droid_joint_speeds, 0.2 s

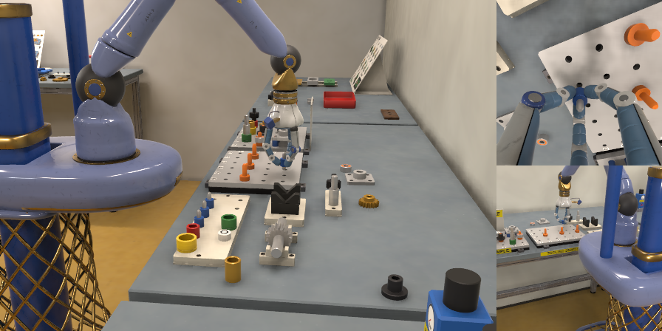R joints -9 30 8 109 -6 41 -110, 484 112 53, 0 0 -100, -64 76 0, 14, tips 0 -14 146, 13 8 146, -14 8 146. Torso joints 529. Base. Camera 578 -1182 446, -14 94 -30, 99 14 -1

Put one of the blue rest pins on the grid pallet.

[0.00, 0.02, 0.00, 0.00, 0.00, -0.02, 0.00, 1.00, 0.000, 0.000, 0.000, 0.000, 0.000, 0.000, 0.000, 0.000, 0.000, 0.000, 0.000, 0.000, 0.00]
